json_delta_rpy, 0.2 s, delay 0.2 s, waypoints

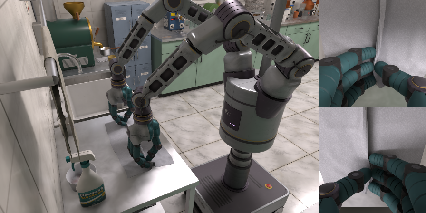R 748 -312 889, -1 0 -100, 100 0 -1, 0, tips 0 -16 232, 37 5 233, 0 8 235, -37 1 233. L 749 69 889, 0 0 -100, -100 -1 0, 0, tips 0 18 231, 37 -5 233, 0 -10 234, -37 -3 233. Camera 1034 856 1695, -36 -78 -52, -91 42 0

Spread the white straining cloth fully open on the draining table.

{"right": {"position": {"x": 4.6, "y": 1.2, "z": -4.0}, "rotation": {"roll": -0.1, "pitch": 0.0, "yaw": -0.5}, "thumb": {"thumb_x": 0.0, "thumb_y": 8.4, "thumb_z": -2.9}, "index": {"index_x": 0.0, "index_y": -0.9, "index_z": -0.5}, "middle": {"middle_x": 0.0, "middle_y": -6.1, "middle_z": -2.2}, "ring": {"ring_x": 0.0, "ring_y": -1.3, "ring_z": -0.6}}, "left": {"position": {"x": 5.9, "y": -0.4, "z": -2.8}, "rotation": {"roll": -0.1, "pitch": 0.0, "yaw": -0.2}, "thumb": {"thumb_x": 0.0, "thumb_y": -6.2, "thumb_z": -2.9}, "index": {"index_x": 0.0, "index_y": 0.3, "index_z": 0.4}, "middle": {"middle_x": 0.0, "middle_y": 5.9, "middle_z": -1.9}, "ring": {"ring_x": 0.0, "ring_y": 0.0, "ring_z": 0.6}}}
